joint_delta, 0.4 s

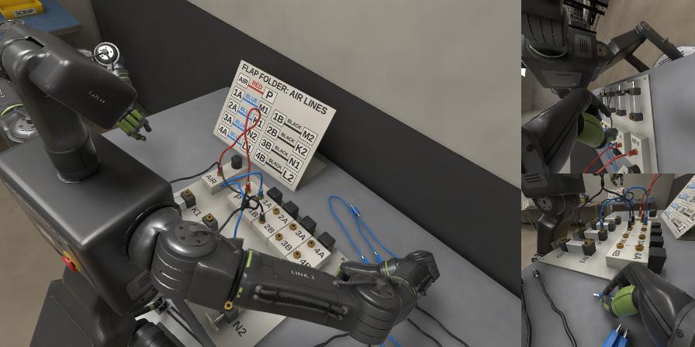R joints 66 62 -97 53 137 -103 -85, 319 -424 7, -66 13 -74, 13 99 5, 0, tips 18 40 122, 16 54 124, 6 45 62, -10 42 56, -22 42 50. L joints 89 87 -83 122 -38 82 51, 292 236 212, 31 -53 -79, 86 50 0, 13, tips 15 -27 124, 15 -67 125, 6 -44 74, -10 -41 66, -21 -39 60. Torso joints 417. Base. Camera -120 -462 826, 58 40 -71, 61 -79 6

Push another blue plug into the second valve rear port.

R505508503513499499509500t499507497i502490496m500500501r499500499l501499500 L500500500500500500500499t500500500i500500500m500500500r500500499l500500500 B500500500
